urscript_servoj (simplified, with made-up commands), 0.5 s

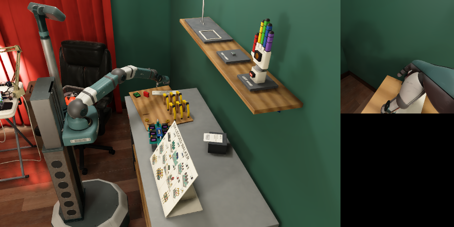R joints -42 71 46 16 42, 651 579 59, -6 49 -87, 99 17 2, 58, tips 15 -3 124, 15 96 125, 7 43 74. Torso joints 602. Base. Camera 323 -1482 1258, 15 80 -58, 98 -18 0
servoj([-0.7339, 1.2450, 0.7986, 0.2756, 0.7348])
rq_move(101)
set_thumb([0.015, -0.003, 0.124])
set_index([0.015, 0.096, 0.125])
set_middle([0.007, 0.043, 0.074])
set_torso([0.602])
set_base([0.000, 0.000, 0.0000])

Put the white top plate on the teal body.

servoj([-0.7193, 1.2681, 0.8614, 0.1972, 0.7855])
rq_move(102)
set_middle([0.007, 0.043, 0.073])
set_base([0.000, 0.000, 0.0002])
